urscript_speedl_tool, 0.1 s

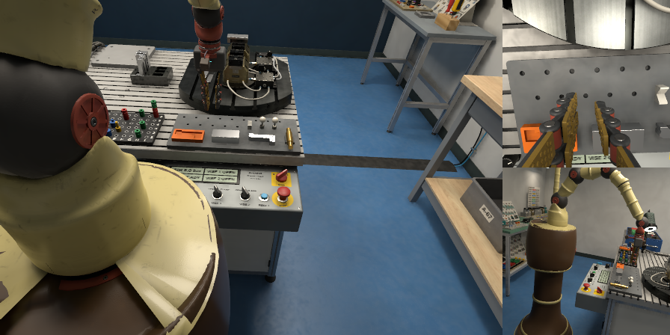R -110 499 868, -1 100 0, 100 1 -3, 22. Base. Camera 1505, 3 67 74, 100 -4 0

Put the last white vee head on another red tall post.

speedl(in_tool([-0.005, 0.227, -0.004, 0.02, 0.00, -0.04]), a=5)
rq_move(212)
set_base([0.000, 0.000, 0.00])
